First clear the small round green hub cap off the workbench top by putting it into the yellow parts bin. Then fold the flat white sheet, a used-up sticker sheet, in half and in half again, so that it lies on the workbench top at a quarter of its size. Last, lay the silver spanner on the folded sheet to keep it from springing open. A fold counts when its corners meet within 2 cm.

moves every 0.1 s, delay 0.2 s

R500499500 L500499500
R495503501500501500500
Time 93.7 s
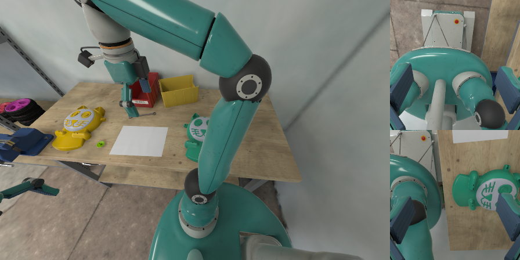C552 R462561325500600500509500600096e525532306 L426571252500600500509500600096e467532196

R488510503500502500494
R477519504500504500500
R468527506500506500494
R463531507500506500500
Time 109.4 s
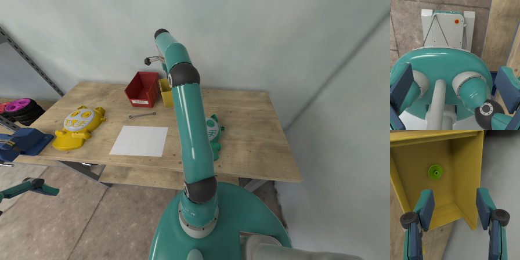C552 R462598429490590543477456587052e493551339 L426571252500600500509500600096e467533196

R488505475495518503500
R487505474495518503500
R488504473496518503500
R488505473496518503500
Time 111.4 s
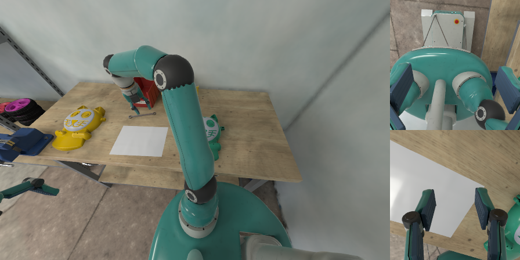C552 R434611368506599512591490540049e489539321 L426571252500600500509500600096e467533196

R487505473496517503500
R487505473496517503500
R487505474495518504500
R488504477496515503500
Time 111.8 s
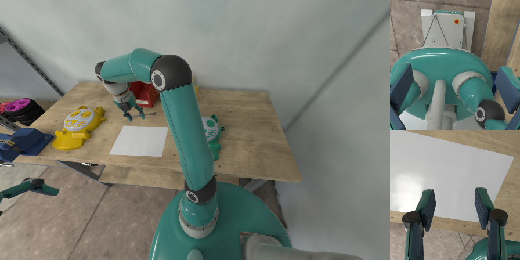C552 R429613358504600506598495518049e488538320 L426571252500600500509500600096e467533196

R491502482497511502500
R495501490498507502500
R499500496
hold
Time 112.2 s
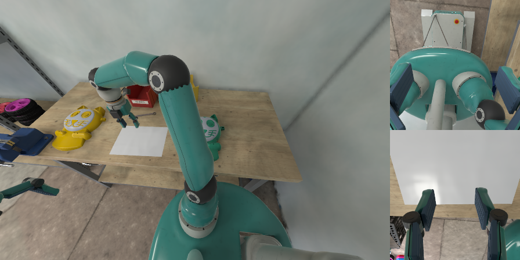C552 R424615349500600500600500497049e487538319 L426571252500600500509500600096e467533196

R500498500500500500500
hold
hold
R502506500
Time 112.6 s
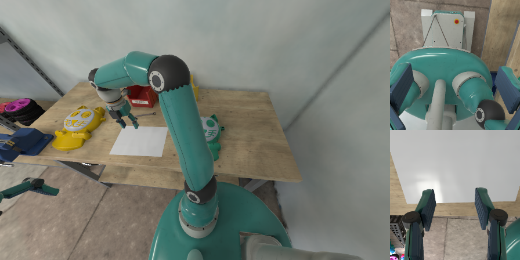C552 R424615349500600500600500496049e487538319 L426571252500600500509500600096e467532196

R504517501
R505530502500501500500
R506542502
R506544501
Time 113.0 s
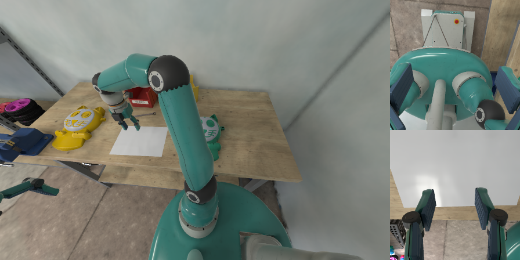C552 R425623349500600500600500496049e486539320 L426571252500600500509500600096e467532196

R505537501
R502527501
R501519500
R501512500
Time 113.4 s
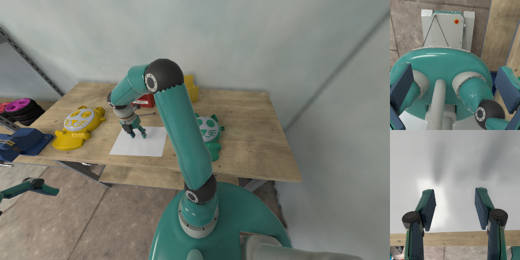C552 R427639349500600500600500495049e483542323 L426571252500600500509500600096e467532196

R501506500
R500502500
R500501500500501500490
R500501500500501500490
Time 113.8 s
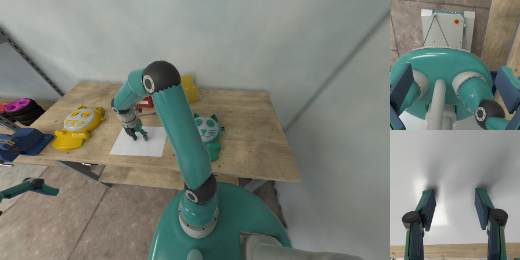C552 R427643350500600500600500495050e480544325 L426571252500600500509500600096e467533196

R500501500500500500490
R500501500500500500490
R500502500500500500490
R501502500500500500490
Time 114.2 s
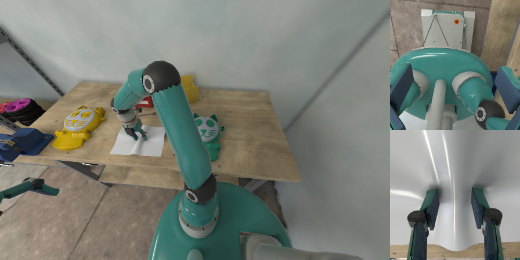C552 R427643350500600500600500495040e480544325 L426571252500600500509500600096e467533196

R501503499
hold
hold
hold
hold
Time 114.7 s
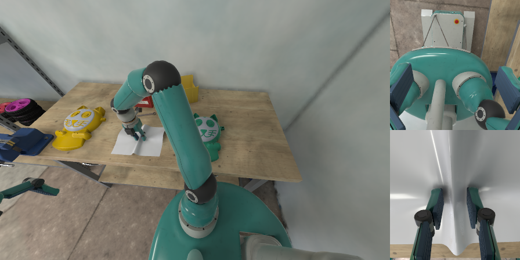C552 R427643350500600501600500495029e480543325 L426571252500600500509500600096e467533196

hold
hold
hold
hold
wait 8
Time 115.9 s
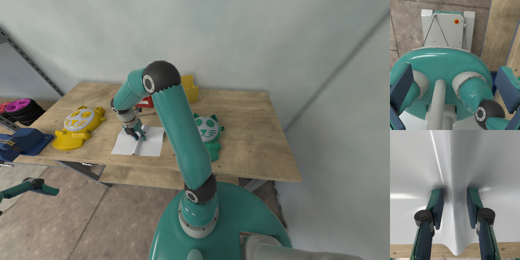C552 R427643350500600501600500495029e480543325 L426571252500600500509500600096e467533196

hold
hold
hold
hold
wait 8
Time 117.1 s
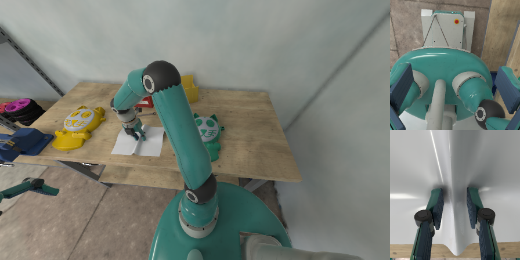C552 R427643350500600501600500495029e480543325 L426571252500600500509500600096e467533196

hold
hold
hold
hold
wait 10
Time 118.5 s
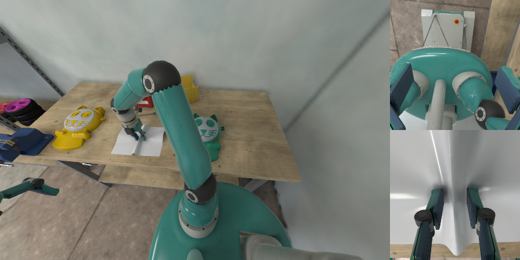C552 R427643350500600501600500495029e480543325 L426571252500600500509500600096e467533196

hold
R501503499499500500490
R501503499499500500490
R500503500499500500490
R500503500500500500490
R500503500500500500490
hold
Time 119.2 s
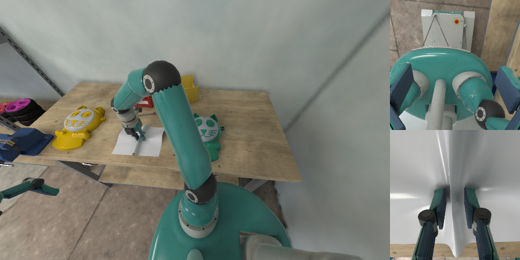C552 R427643350500600500600500495019e480543325 L426571252500600500509500600096e467533196

hold
hold
hold
hold
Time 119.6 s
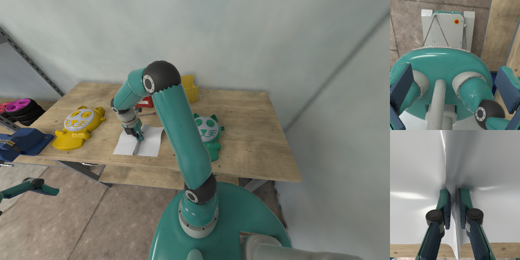C552 R427643350499600500600501495009e481543325 L426571252500600500509500600096e467533196

hold
R502501499500500499495
R502499499500500499495
R501499500499499500495
R500498500
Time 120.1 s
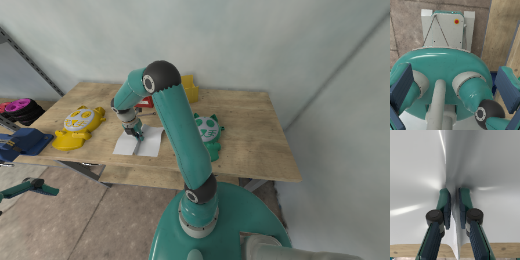C552 R427643350500600500600500494009e481543325 L426571252500600500509500600096e467533196

R500493500500500501500
R499485500
R499476500500500503500
R497470500500500505500
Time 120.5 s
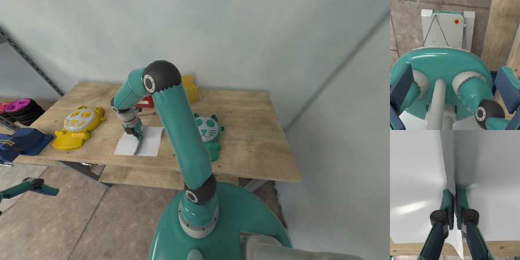C552 R427642349499600500600501495002e482543325 L426571252500600500509500600096e467532196

R496468500500500506500
R494470500501500508500
R493473500501500512500
R492475500500500515500
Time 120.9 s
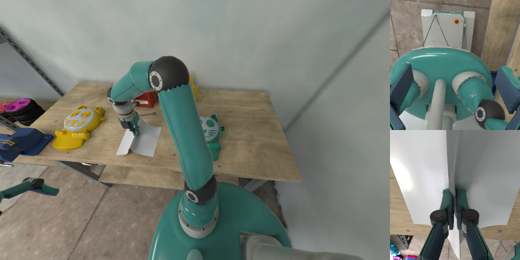C552 R426630350493600500600507495002e487539321 L426571252500600500509500600096e467533196

R492476501500500517500
R491476501501500517500
R493481501501500513500
R495486500501500509500
